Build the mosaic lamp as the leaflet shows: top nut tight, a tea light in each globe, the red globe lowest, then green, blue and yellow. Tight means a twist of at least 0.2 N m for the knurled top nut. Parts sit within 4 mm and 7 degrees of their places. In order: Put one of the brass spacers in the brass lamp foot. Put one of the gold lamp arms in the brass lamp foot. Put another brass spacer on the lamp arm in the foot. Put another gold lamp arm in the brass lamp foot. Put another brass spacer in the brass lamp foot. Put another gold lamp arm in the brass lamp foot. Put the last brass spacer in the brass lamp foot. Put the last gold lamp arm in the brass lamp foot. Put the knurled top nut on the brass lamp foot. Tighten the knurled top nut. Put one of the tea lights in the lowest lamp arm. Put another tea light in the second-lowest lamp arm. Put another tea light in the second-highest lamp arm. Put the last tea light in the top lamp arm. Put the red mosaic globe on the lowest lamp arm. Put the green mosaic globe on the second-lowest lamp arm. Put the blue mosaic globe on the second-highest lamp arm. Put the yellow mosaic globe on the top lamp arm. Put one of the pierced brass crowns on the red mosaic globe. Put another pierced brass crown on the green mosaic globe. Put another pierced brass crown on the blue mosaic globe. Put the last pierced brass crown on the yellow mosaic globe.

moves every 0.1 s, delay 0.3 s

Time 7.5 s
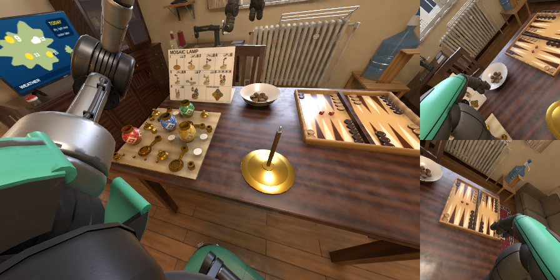C546 R585508286500600500558500582096t515488623i521606624m504606625r487607622l472604602e611514214 L517510340500600500443500418096t515512623i523394624m506394625r490460567l479461561e443522328 E535537

R514514497505489503500 L485536519500504500500t500487500i501511500m500512500
R515515497506486505500 L484545521500505500500t500488500i501512500m500512500
R515516498506485506500 L484548521500505500500t500487500i500512500m500512500
R516516498506485506500 L484549521500505500500t500488500i500510500m500512500
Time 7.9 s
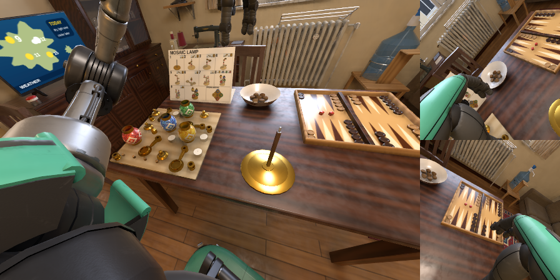C546 R589512285498600504550498586096t515488623i521606624m504606625r487607622l472604602e613517209 L513518344500600500440500420077t515500624i523410625m506406625r490460566l478461560e437525328 E535537

R516516497506485505500 L484548521500505500500t500490500i500505500m500506500
R516516497506485506500 L484548521500505499500t500497500i500503500m500505500
R516516498506485506500 L484549520500505499500t500498500m500503500
R516515498505485507500 L484550520500505500500t500495499i499504499m500504499r500500499l501500499
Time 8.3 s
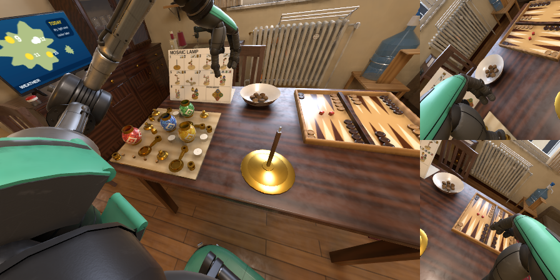C546 R595518285488599511531493595096t515488623i521606624m504606625r487607622l472604602e616527197 L507539353500600500434500425047t515485624i524424625m506421625r490460566l478461560e422536323 E535537

R516516498504485507500 L484550521500505500500t500499500i500501500m500501500r499500500
R517516498504486507500 L484549521500504500500i500499500
R516516499504486507500 L485549520500504500500
R515514499503488506500 L485550520501505499500
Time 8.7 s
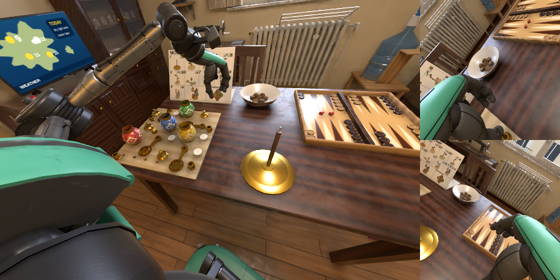C546 R602526284475596515507487599096t515488623i521606624m504606625r487607622l472604602e617536187 L499562363500600499428499431038t515479624i523428625m506426625r490460566l479461559e408539314 E535537

R513513499502491504500 L485551520501505499500r501500500
R509509499501494502500 L485549519500504500500
R504504499 L486548518500504500500
L488541515501503500500l500500501e503506502
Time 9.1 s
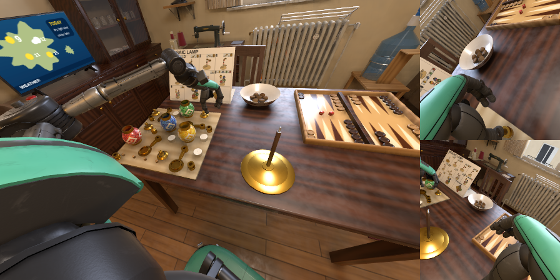C546 R607531283465593514492482598096t515488623i521606624m504606625r487607622l472604602e616540186 L494581371500600500424500435040t515481624i524426625m506425625r490460566l479461559e404540311 E535537

L492533510501502500500e503505502
L496520506e502504501
L498509501e501501501
Re500498498 L499501500500500500500
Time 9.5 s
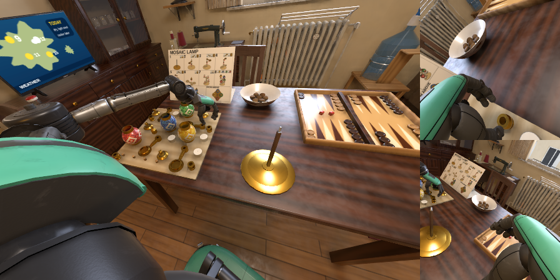C546 R609533283464592513489481598096t515488623i521606624m504606625r487607622l472604602e616541186 L488600378500600500420500439040t515481624i524426625m506425625r491460566l479461560e404543310 E535537

hold
hold
hold
hold
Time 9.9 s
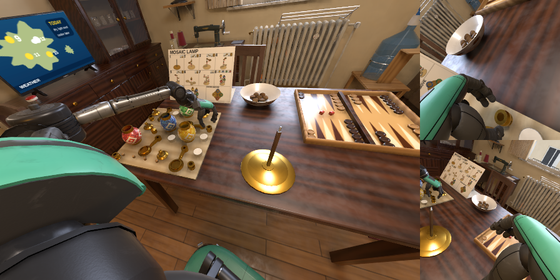C546 R609533283464592513489481598096t515488623i521606624m504606625r487607622l472604602e616541186 L487604379500600500420500440040t515481624i524426625m506425625r491460566l479461560e405543311 E535537

hold
L501499500
R500499499
L501499500
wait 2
L500508499
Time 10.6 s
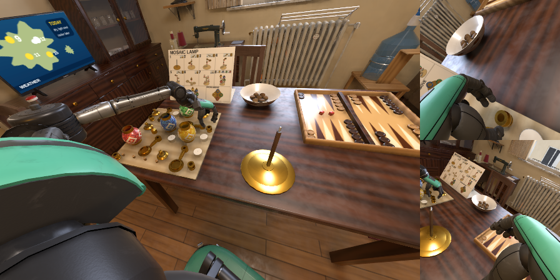C546 R609533283464592513489481598096t515488623i521606624m504606625r487607622l472604602e616540185 L488604379500600500420500440040t515481624i524426625m506425625r491460566l479461560e405544311 E535537

R500500500 L499516498
L499519499
L500516500
L500510500
hold
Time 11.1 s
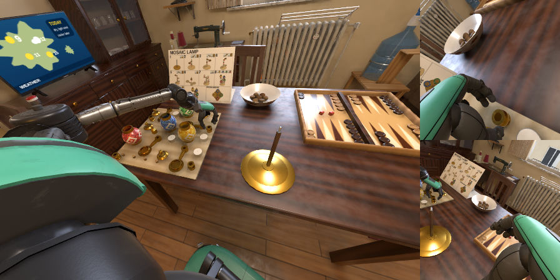C546 R609533283464592513489481598096t515488623i521606624m504606625r487607622l472604602e616540185 L488607378500600500420500440040t515481624i524426625m506425625r491460566l479461560e405544311 E535537

hold
hold
Lt500497500i500502500m500503500
Lt500495500i500504500m500505500
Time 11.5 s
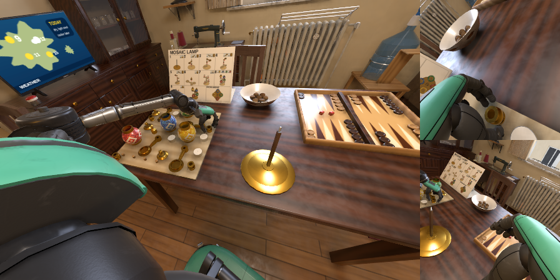C546 R609533283464592513489481598096t515488623i521606624m504606625r487607622l472604602e616540185 L488612379500600500420500440040t515481624i524426625m506425625r491460566l479461560e406546311 E535537

Lt500495500i500504500m501505500
Lt500496500i500504500m501505500
Lt500496500i500504500m500505500
Lt500496500i500504500m500505500
Lt500495500i500504500m500505500
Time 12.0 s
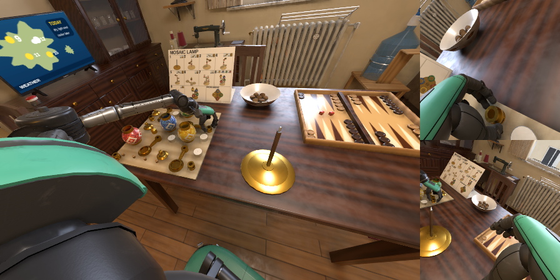C546 R609533283464592513489481598096t515488623i521606624m504606625r487607622l472604602e616540185 L488612378500600500420500440031t515476624i524430625m506430625r491460566l479461560e406546311 E535537

Lt500495500i500504500m500505500
Lt499500500i500502500m500501500
L500499499t500495498m500502498l500500499
L500498499t501489497i499503499m500504498r500500497l500500498
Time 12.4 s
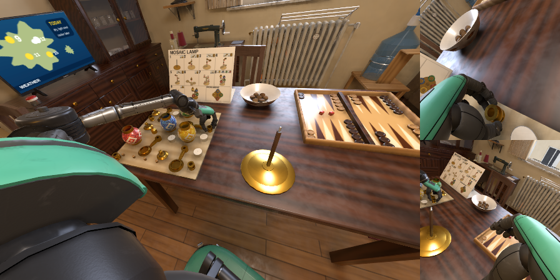C546 R609533283464592513489481598096t515488623i521606624m504606625r487607622l472604602e616540185 L488612379500600500420500440023t515473625i524434625m507436626r491460566l479461560e406546311 E535537

L500494500t501486496i499505498m499506497l501500497
L500489500i499506498r500500497
L500484500m500507498r500500497l501499497
L501482499m500506498
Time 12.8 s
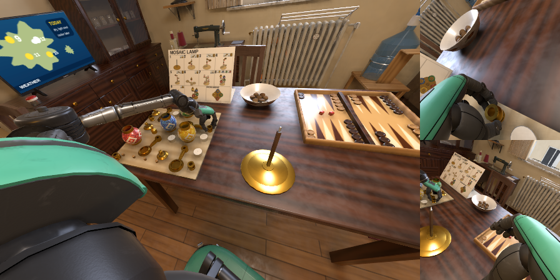C546 R609533283464592513489481598096t515488623i521606624m504606625r487607622l472604602e616540185 L488611378500600500420500440021t515471624i523434625m507436625r491460564l479461558e406545311 E535537

L501482499r499500497l500500498
L500485500r499500497l500500498
L500491500
Lr500499498l500499498
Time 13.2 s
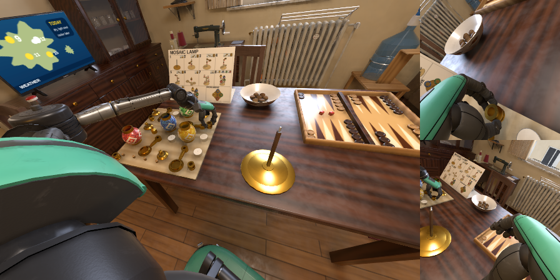C546 R609533283464592513489481598096t515488623i521606624m504606625r487607622l472604602e616540185 L488605378500600500420500440020t515471624i523435625m506437625r491460561l479460555e405544311 E535537

L500499500
hold
L501498499r500499499l500499499
L505490494
L510481488
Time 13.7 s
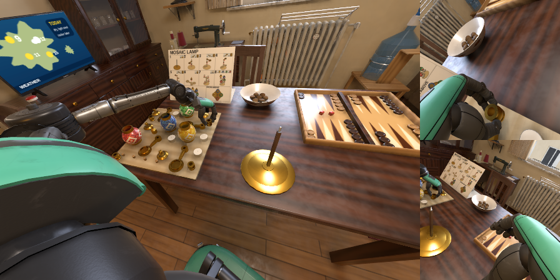C546 R609533283464592513489481598096t515488623i521606624m504606625r487607622l472604602e616540185 L488602378500600500420500440020t515471624i523435625m506437625r490459558l479460552e405543311 E535537

L518473480i499507498r500499499l500499499
L525469473500500499500
L529467469
L531467468
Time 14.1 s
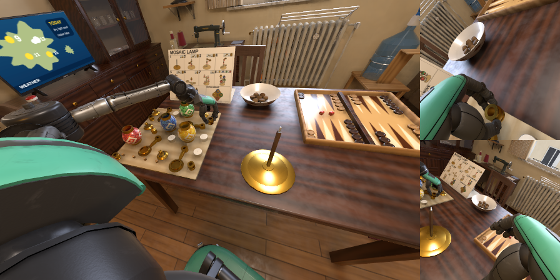C546 R609533283464592513489481598096t515488623i521606624m504606625r487607622l472604602e616540185 L491596375500600500420500440020t515471624i523435625m506437625r490459557l478459552e404542310 E535537

L531468467499501499500
L531468466
L531469466
L532470465e523503516
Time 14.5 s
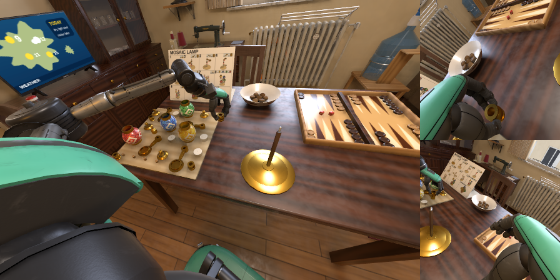C546 R609533283464592513489481598096t515488623i521606624m504606625r487607622l472604602e616540185 L503583362501600500420501440020t515471624i523435625m506437625r490458556l478458551e406542312 E535537

L532470465499500499500
L532470465
L532471464
L533472463
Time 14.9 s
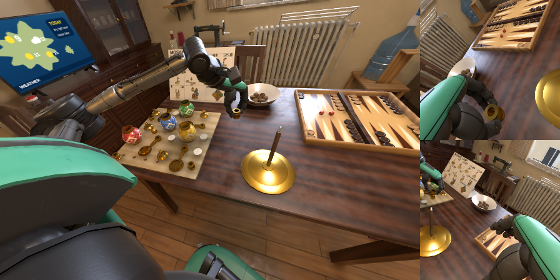C546 R609533283464592513489481598096t515488623i521606624m504606625r487607622l472604602e616540185 L517570347502600499420501440020t515471624i523435625m506437625r490458556l478458551e413543317 E535537

L533475464499500499500
L532480466
L526491472e533496508
L518501479
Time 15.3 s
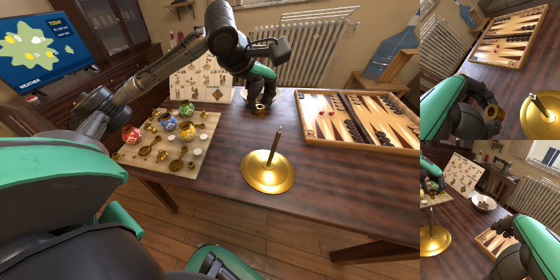C546 R609533283464592513489481598096t515488623i521606624m504606625r487607622l472604602e616540185 L530558332503600499420502440020t515471624i523435625m506437625r490458556l478458551e429544325 E535537

L509507489
L502510496500500499500
L499510500t499489497r499499500
L499508500
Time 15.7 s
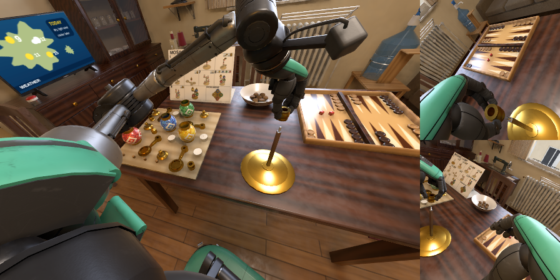C546 R609533283464592513489481598096t515488623i521606624m504606625r487607622l472604602e616540185 L540555321503600498420502440020t515471624i523435625m506437625r490458556l478458551e443543329 E535537

hold
L500501500
hold
hold
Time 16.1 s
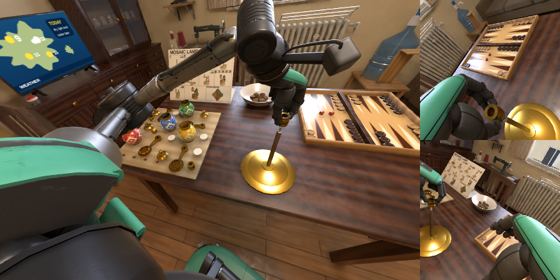C546 R609533283464592513489481598096t515488623i521606624m504606625r487607622l472604602e616540185 L540559321504600498420502440020t514471624i523435625m506437625r490457556l478458551e443545328 E535537

hold
hold
L499500500
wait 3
L500502498499500501500
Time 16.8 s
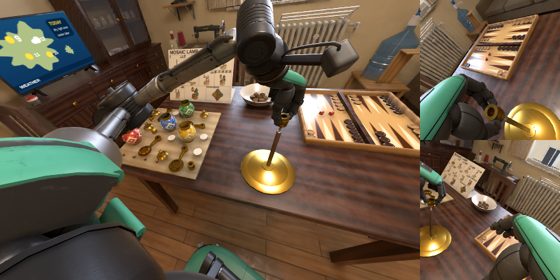C546 R609533283464592513489481598096t515488623i521606624m504606625r487607622l472604602e616540185 L540559321504600498420502440020t514471624i523435625m506437625r490457556l478458551e442545328 E535537

L501504497
L501508498499500501500t501488497
L500510499
L500511500
L500512500
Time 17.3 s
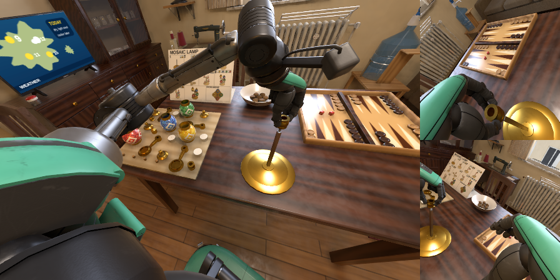C546 R609533283464592513489481598096t515488623i521606624m504606625r487607622l472604602e616540185 L540560320503600497420501440020t514471624i523435625m506437625r490457556l478458551e443545328 E535537

L499515500
L499517500499500499500
L499518501494500496500
L498517502490500492500
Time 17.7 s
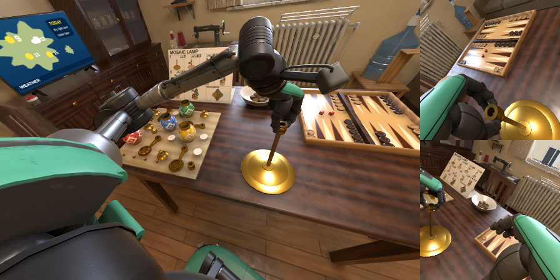C546 R609533283464592513489481598096t515488623i521606624m504606625r487607622l472604602e616540185 L540566320503600497420500440020t515471624i523435625m506437625r490457556l478458551e442547328 E535537

L498516502487500490500
L498515502486500489500
L498517502487500490500
L498520502489500492500
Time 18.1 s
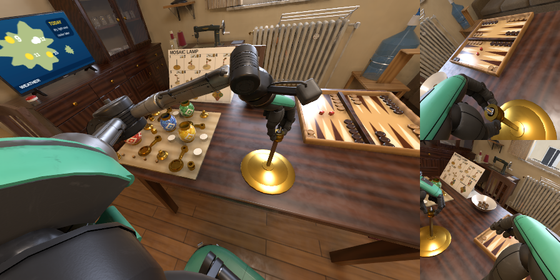C546 R609533283464592513489481598096t515488623i521606624m504606625r487607622l472604602e616540185 L540573320510599487420500440020t515471624i523435625m506437625r490457556l478458551e436551325 E535537

L499525501493500495500e486504493
L499530500
L500532499
L500532499
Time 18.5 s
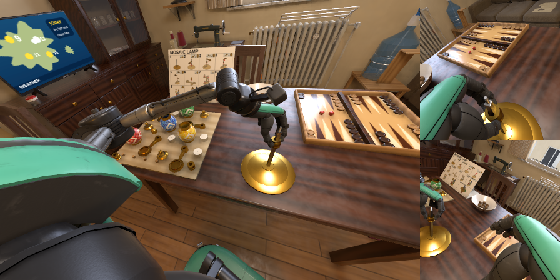C546 R609533283464592513489481598096t515488623i521606624m504606625r487607622l472604602e616540185 L540581321523593470420500440020t514471624i523435625m506437625r490457556l478458551e427555321 E535537

L500532499t503488497m500505499
L500530499
L500526499
L501520499
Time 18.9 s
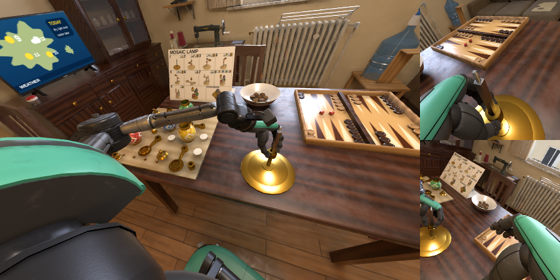C546 R609533283464592513489481598096t515488623i521606624m504606625r487607622l472604602e616540185 L540594321523592469420500440020t514471624i523435625m506437625r490457556l478458551e424558319 E535537

L501515500
L500510500
L500505499
hold
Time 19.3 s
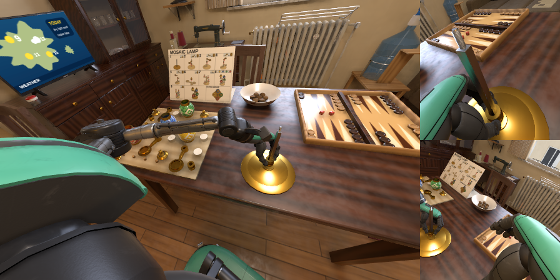C546 R609533283464592513489481598096t515488623i521606624m504606625r487607622l472604602e616540185 L540605321523592469420500440020t515471624i523435625m506437625r490457556l478458551e424562318 E535537

hold
hold
Lt501494498i500503499m500502499
Lt500501500i500501500m500501500
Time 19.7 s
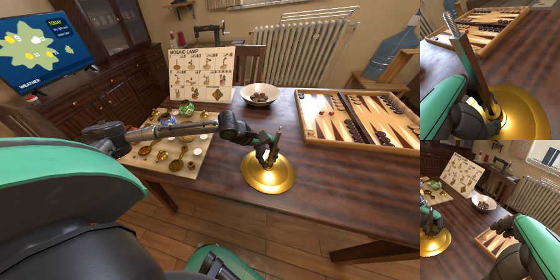C546 R609533283464592513489481598096t515488623i521606624m504606625r487607622l472604602e616540185 L540607321523592469420500440020t515471624i523435625m506437625r490457556l478458551e424563317 E535537

Li500499500m500499500
Lt500501500i500498500m500498500
Lt500501500i500497500m500497500
Lt500502500i500497500m500497500
Lt500507500i500492500m500491500r500501502l501502502
